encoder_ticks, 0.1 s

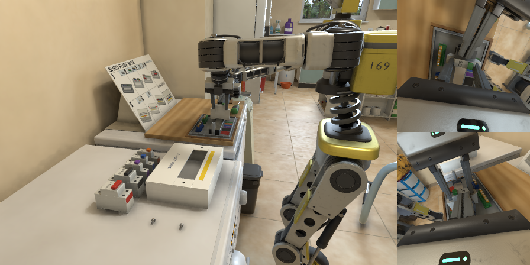R joints 49 52 -69 93 -44 49 -86, 440 -92 951, 3 93 -36, 100 -3 0, 3. L joints 87 13 -98 90 -93 66 -3, 432 -58 945, 4 -25 -97, -99 -16 0, 44. Torso joints 458. Base. Camera 100 948 1277, 36 -85 -39, -92 -39 -1
2606,2644,1269,3107,1550,2607,1071,3,3034,2194,932,3074,995,2802,2015,44,458,0,0,2048

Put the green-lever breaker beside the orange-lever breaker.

2607,2643,1264,3104,1544,2606,1074,6,3048,2209,943,3091,1007,2816,2014,34,458,0,0,2048
